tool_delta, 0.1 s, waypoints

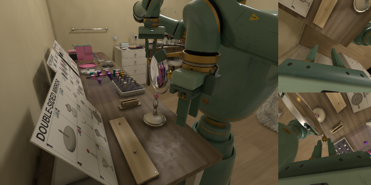R 54 147 676, 0 100 0, -100 0 1, 19. L 120 205 283, 0 100 1, 74 0 68, 45. Camera 459, 1 45 89, 100 -2 0

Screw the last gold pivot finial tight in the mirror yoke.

R500500502500500433500 L500500500500500500500
